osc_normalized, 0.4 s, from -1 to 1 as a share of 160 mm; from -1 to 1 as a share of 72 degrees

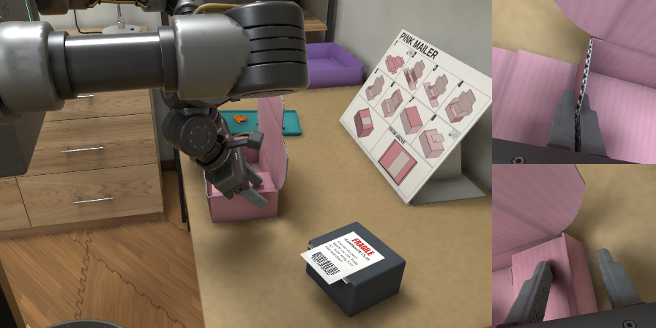R 500 -69 78, 62 14 -77, -10 -96 -25, 47. L 515 149 28, 58 -2 -81, -5 -100 0, 2. Base. Camera 306 -771 585, 20 83 -52, 97 -24 0

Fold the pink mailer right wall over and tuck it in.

[0.008, 0.033, -0.207, -0.185, 0.014, -0.001, 0.13, 0.000, 0.000, 0.000, 0.000, 0.000, 0.000, 1.00, 0.000, 0.000, 0.001]
